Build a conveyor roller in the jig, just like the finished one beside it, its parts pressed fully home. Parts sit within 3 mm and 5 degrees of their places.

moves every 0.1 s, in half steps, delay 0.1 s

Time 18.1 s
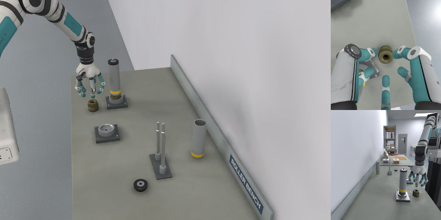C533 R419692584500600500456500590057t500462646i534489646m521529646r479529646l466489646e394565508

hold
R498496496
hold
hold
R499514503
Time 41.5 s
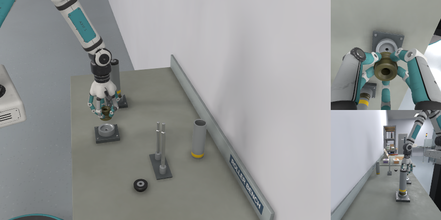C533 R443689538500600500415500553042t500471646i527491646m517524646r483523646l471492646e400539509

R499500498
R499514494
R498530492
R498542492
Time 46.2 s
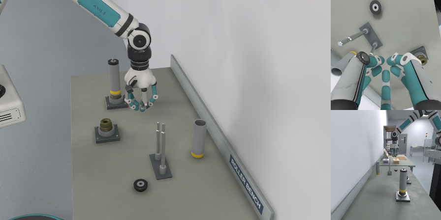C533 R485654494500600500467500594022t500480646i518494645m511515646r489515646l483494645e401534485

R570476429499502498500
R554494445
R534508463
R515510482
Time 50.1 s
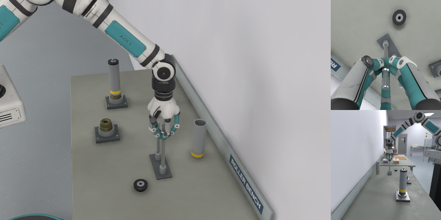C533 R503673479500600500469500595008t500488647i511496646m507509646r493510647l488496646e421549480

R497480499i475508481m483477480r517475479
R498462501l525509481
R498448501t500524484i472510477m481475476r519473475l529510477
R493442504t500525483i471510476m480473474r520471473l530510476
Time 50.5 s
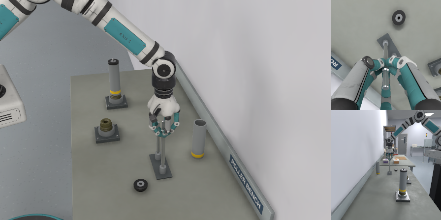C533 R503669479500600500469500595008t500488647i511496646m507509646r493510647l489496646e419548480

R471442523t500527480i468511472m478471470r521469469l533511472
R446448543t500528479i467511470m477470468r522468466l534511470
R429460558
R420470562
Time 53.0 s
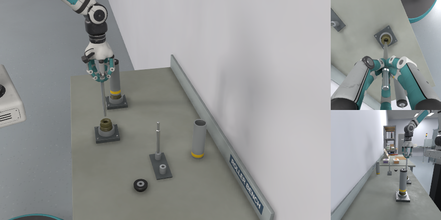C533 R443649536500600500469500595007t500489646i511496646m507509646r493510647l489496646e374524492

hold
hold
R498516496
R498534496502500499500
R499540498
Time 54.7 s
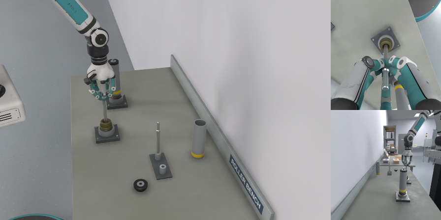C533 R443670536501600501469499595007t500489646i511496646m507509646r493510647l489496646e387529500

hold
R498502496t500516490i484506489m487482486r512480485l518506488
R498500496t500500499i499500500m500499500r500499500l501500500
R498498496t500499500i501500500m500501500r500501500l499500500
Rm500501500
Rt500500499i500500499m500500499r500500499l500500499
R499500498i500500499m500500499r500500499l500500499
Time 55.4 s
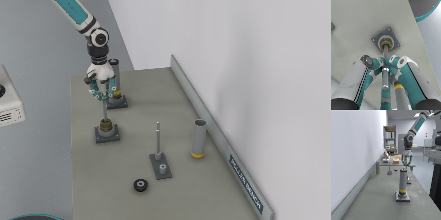C533 R443669536501600501469499595012t500486647i513496647m508511647r492512647l486495647e386529500

Rt500496499i504499499m503504499r497503499l496499499
Rt500492500i508498500m505507500r495507500l492498500
Rm505507500r495506499
Rt500497501i504499501m502504501r497503500l496499501
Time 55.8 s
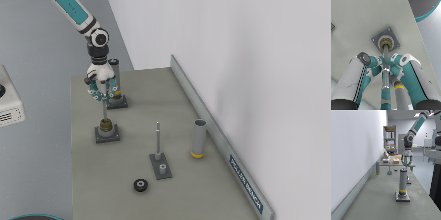C533 R443670536501600501469500595025t500479646i519494646m512516646r488516646l481494646e387529500

Rr499501500
hold
Rl501500500
hold
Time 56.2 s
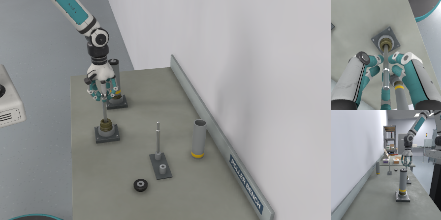C533 R443670536501600501469500595027t500479647i520494647m512517647r487517646l479493647e387529500

hold
R498476496t500497500i503499500m502502500r499502500l497499500
R498450496t500493500i507498500m504505500r497505500l494498500
R498424496t500490500i510497500m506508500r495508500l491497500
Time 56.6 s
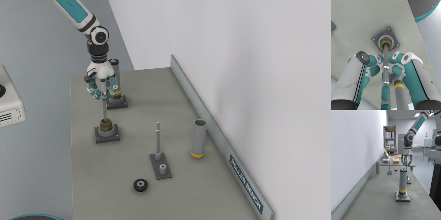C533 R443665536501600501469499595031t500476647i522493646m514519647r486519646l478493646e383528498

R503410496t500489500i511496500m507509500r493509500l489496500
R520422491t500489499i511496500m507509499r493509500l489496500
R542446486m505507500
R570472477t500496500
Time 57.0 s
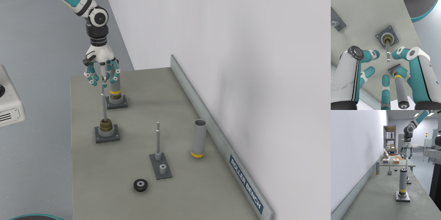C533 R447648535501600501469499595057t500463646i534489646m521529646r479529646l466489646e376525493

R591492470
R601506467
R602512466
R600516465
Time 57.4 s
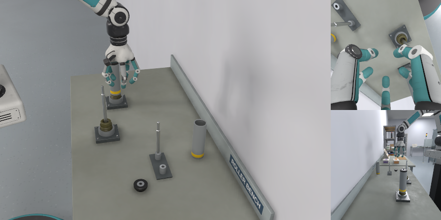C533 R468649528500600501469499595060t500462647i536488646m523531647r478530646l464488646e390530495

R598518466
R598520466499500498500
R598520466
R599520468
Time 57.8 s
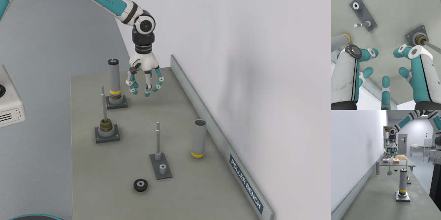C533 R490653521500600501469499595060t500462647i536488646m523531647r478530646l464488646e406539495

R597520469
R596520467
R598520466499500498500
R599520468
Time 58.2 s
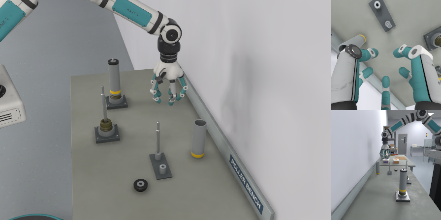C533 R512658514500600500469500595060t500462647i536488646m523531647r478530646l464488646e422552494

R595520470
R589522471
R581524473
R564528479
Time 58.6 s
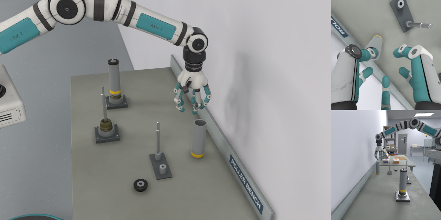C533 R530663508499600500469500595060t500462647i536488646m523531647r478530646l464488646e432567493

R541530487
R519522494
hold
hold
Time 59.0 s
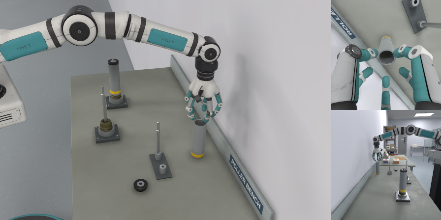C533 R538668506500600500469500595060t500462647i536488646m523531647r478530646l464488646e440582492

R497496499
hold
R497504499
R496522500
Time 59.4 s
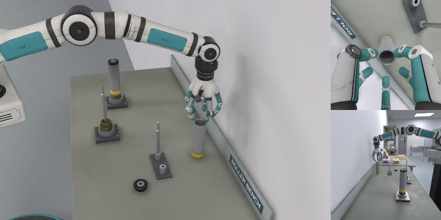C533 R538669506500600500469500595060t500462647i536488646m523531647r478530646l464488646e440582492

R493540499
R495550498
R497550499
R497546499
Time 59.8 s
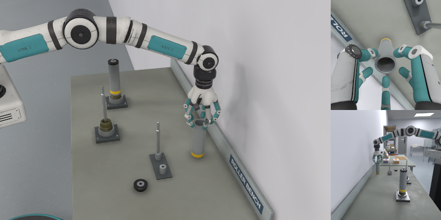C533 R538677506500600500469500595060t500462647i536488646m523531647r478530646l464488646e440585492

R497536499
R497518499
hold
hold
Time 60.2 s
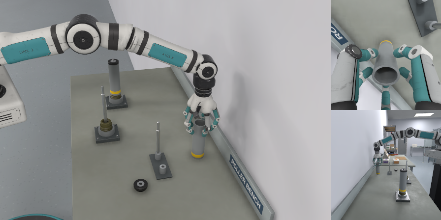C533 R538684506500600500469500595060t500462647i536488646m523531647r478530646l464488646e441589492

hold
hold
R498498501
R496496502
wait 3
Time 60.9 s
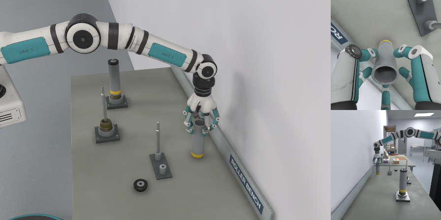C533 R538684506500600500469500595060t500462647i536488646m523531647r478530646l464488646e441589492

Rt500503500i498501500m498498500r501499500l502501500
Rt500506500i495502500m496495500r503496500l505502500
Rt500509500i492503500m495493500r505493500l508503500
Rt500505500i491503500m497496500r506492500l506502500
Rt500505500i495501500m497496500r503496500l504502500
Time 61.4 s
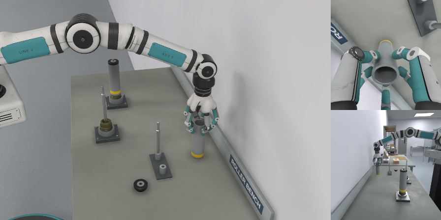C533 R538684506500600500469500595047t500469647i530491647m519526647r481526647l470490647e441589492

Rt500503499i498500499m498498499r501498499l502501499
Rt500514494i483505492m489485492r511485492l517506492
Rt500524488i470510482m481474482r519474482l530510482
R497494499t500529484i464512476m477469475r523468475l536511476
R497478499t500528484
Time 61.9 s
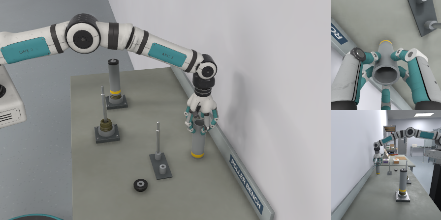C533 R538684506500600500469500595043t500471646i528492646m517524646r482524646l473491646e441588492

R492458502
R478434505t500527484i465510476r523470476
R461416512
R443410518
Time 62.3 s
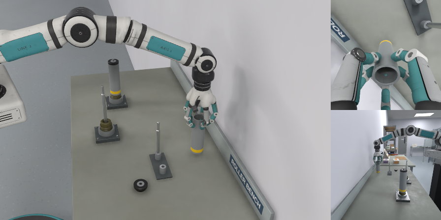C533 R536676507500600500469500595043t500471646i528492646m517524646r482524646l473491645e439581493

R430416523
R422422525
R420428526
R417430528
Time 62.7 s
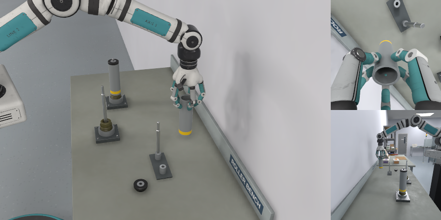C533 R522658511501600500469500595043t500472646i528492646m517524646r482524646l473491645e427559494

R414432527
R412436526
R411438529i465509477r524470476l534512478
R411438529
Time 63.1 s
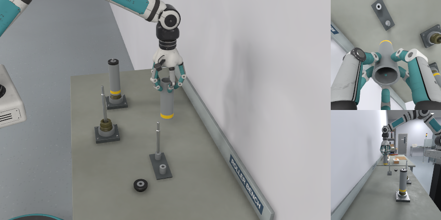C533 R501642518501600500469500595043t500472646i528492646m517524646r482524646l473491645e407539494

R411440529
R410442527
R410442527
R408444528
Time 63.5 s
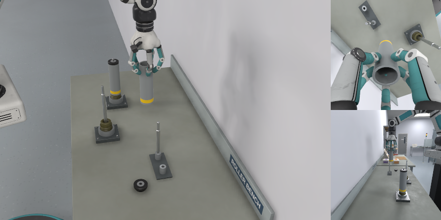C533 R482630525501600500469500595043t500472646i528492646m517524646r482524646l473492645e389529493

R405448527
R404452528
R404458528
R401466527
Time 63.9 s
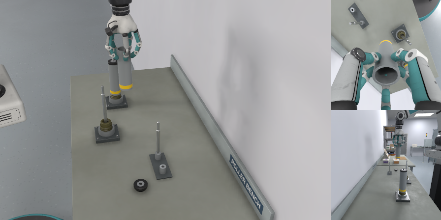C533 R461619531501600500469500595043t500472646i528492646m517524646r482524646l473492645e371523488

R408478523r524470475l534511478
R430496518
R457510510
R481508503
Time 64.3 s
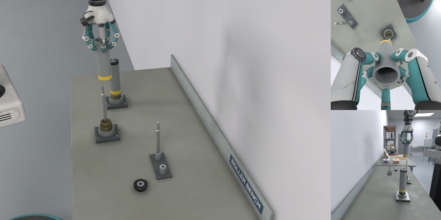C533 R444616536501600500469501595043t500472646i528492646m517524646r482524646l473492645e361522484

hold
R501498497501500502500
hold
R501504497
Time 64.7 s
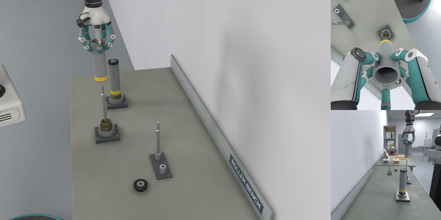C533 R442617537500600500469500595043t500472646i528492646m517524646r482524646l473492645e361522484

R501524497
R503548496501500502500
R502570495
R501586497
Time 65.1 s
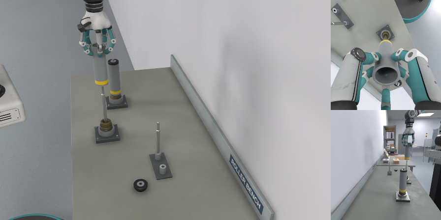C533 R443623536499600500469500595043t500472646i528492646m517524646r482524646l473492645e363522485

R499590498
R499590498
R498590496502500499500
R498586496t500526485i464508477m476470475r525471475
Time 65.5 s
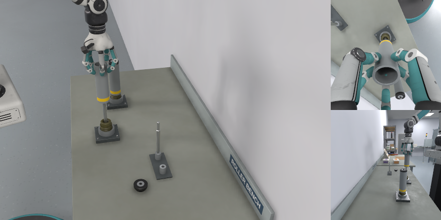C533 R443645536499600500469499595043t500472646i528492646m517524646r482524646l473492645e374524492

R498576496
R499564498
R499548498
R498534496
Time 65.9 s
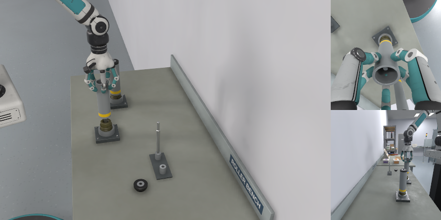C533 R443662537499600501469499595043t500472646i528492646m517524646r483524646l473492645e383528498

R498524496
R498518496
R501516497
R501514497
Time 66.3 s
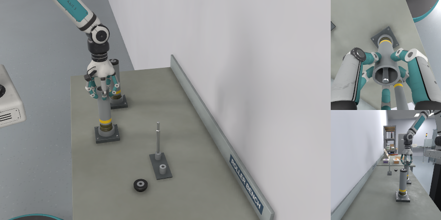C533 R443667536499600501469499595043t500472646i528492646m517524646r483524646l473492645e386529499

R499514498
R498514496
R498520496
R498524496i465511476m478469476r522469476l535510477
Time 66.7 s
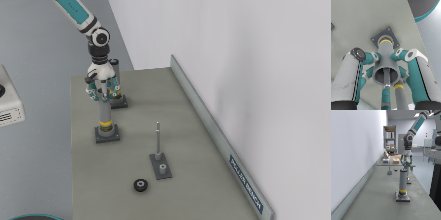C533 R443669536500600501469499595043t500472646i528492645m517524646r483524646l473492645e387530500

hold
R499522498
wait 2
R499510498t500518491i475507487m484479487r515479487l524508487
R499500498t500504498i494502498m496494498r504494498l506502498
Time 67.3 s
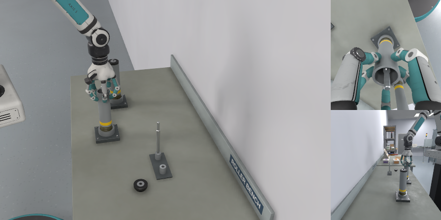C533 R443669536500600501469499595043t500471646i528492645m518523646r483524645l473491645e387530500

R499498498t500499500i500501500m500500501r500500501l501500500
Ri500501500m500501500r500501500l500500499
R498500496i500500499r500500499l500500499
Rt500500499i500500499m500500499r500500499l500500499
Rt500497499i502499499m502502499r498502499l497499500
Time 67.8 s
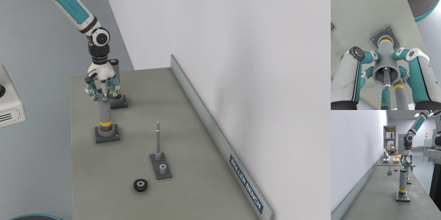C533 R443669536499600501469499595048t500469646i530491646m519525646r481526646l471491645e387530500

Rt500494500i505498500m503505500r496505500l494498501
Rt500493501i506497501m503506500r496505500l493498501
Rt500496501i504498501m502504501r498503501l495498501
Ri502499501l498499501
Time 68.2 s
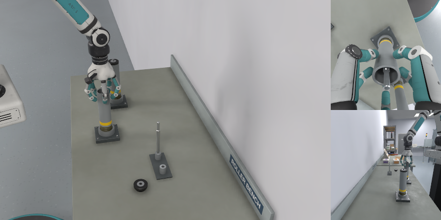C533 R443669536499600501469499595060t500462646i536489646m522531646r478530646l465489646e387530500

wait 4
R500498496
hold
hold
hold
R499476498
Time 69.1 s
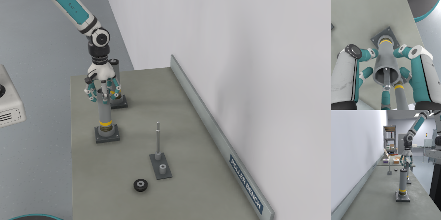C533 R443669536499600501469499595060t500462646i536488646m523531647r478531647l464488647e387529500

R499448498
R498422496
R501410493
R512422475
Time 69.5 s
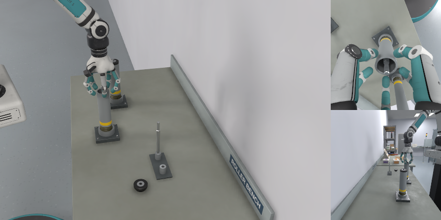C533 R443659536500600501469499595060t500462646i536488646m523531647r478531647l464488647e380526496

R525450454
R541480429
R549502411
R552518405
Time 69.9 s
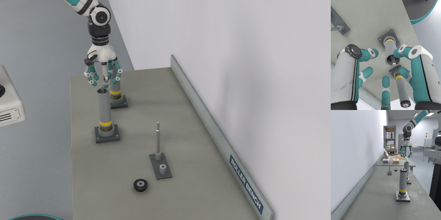C533 R449648525499600501469499595060t500462646i536488646m523531647r478531647l464488647e376524489

R552528405
R549534407
R548540409
R547548412496500497500
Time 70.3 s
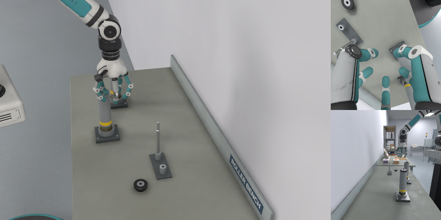C533 R460654504499600502469498595060t500462646i536488646m523531647r478531647l464488647e386527486

R547556415
R542562419
R540568423
R537572427
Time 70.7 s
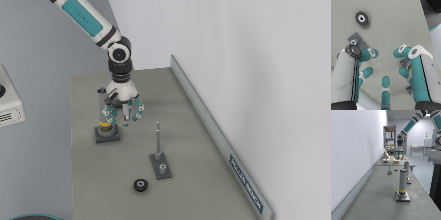C533 R470667486499600501469499595060t500462646i536488646m523531647r478531647l464488647e400534482

R536578430
R535582435
R531582437
R531584440
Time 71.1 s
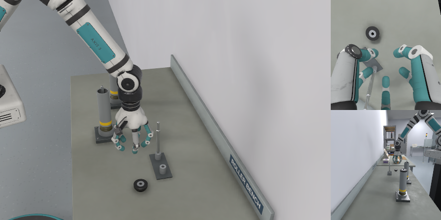C533 R478682473499600500469499595060t500462646i536488646m523531647r478531647l464488647e412542477

R527582446
R520570462
R510550476
R503526489
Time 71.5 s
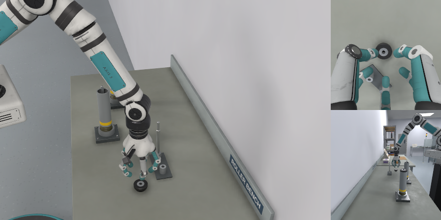C533 R484701461499600500469499595060t500462646i536488646m523531647r478531647l464488647e425556470

hold
hold
hold
hold
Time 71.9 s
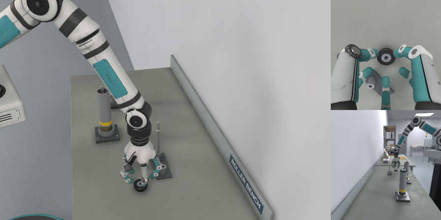C533 R484703460500600500469500595060t500462646i536488646m523531647r478531647l464488647e426557469

hold
R498498501
R497498504
hold
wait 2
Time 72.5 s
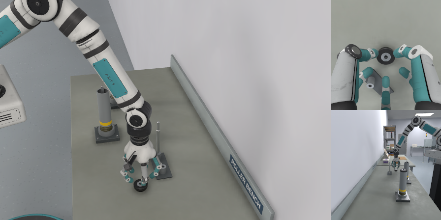C533 R484703461500600500469500595060t500462646i536488646m523531647r478531647l464488647e426557470

R496520497
R496540497
R498546496
R497540499
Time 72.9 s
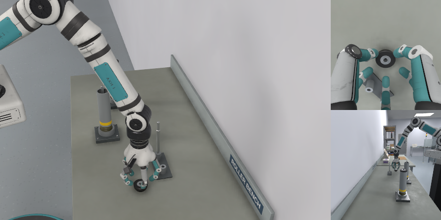C533 R484707460500600500469500595060t500462646i536488646m523531647r478531647l464488647e428560469

R497524499
hold
hold
hold
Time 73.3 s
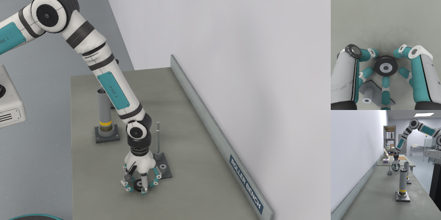C533 R484713460500600500469500595060t500462646i536488646m523531647r478531647l464488647e431564469

Rt500501500i499500500m499498500r501499500l502501500
Rt500505500i495501500m497495500r503496500l505502500
Rt500508500i492502500m495493500r505493500l508503500
Rt500510500i490503500m497496500r506492500l505502500
Rt500504500i495502500m496496500r503496500l505502500
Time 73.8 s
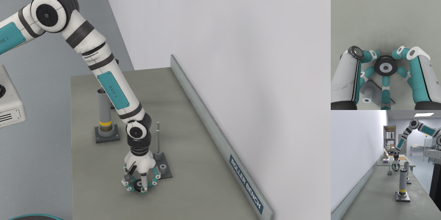C533 R484713460500600500469500595049t500468646i531490647m519526647r481526647l469490647e431564469

Rt500501500i499501500m499499500r501499500l502500500
Rt500510495i486505493m490486493r510486493l516505493
Rt500521489i472509484m482475483r518475483l529509483
R498496501t500528484i463512475m476468474r523468474l537512474
R498482501m477469475
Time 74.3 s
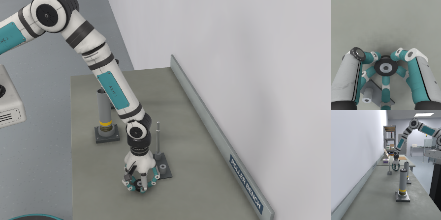C533 R484713460500600500469500595044t500471646i528491646m518524646r483524647l472491646e431564469

R495464503i465512477m477470476l536510476
R488438516
R482416530m476471476
R476406543
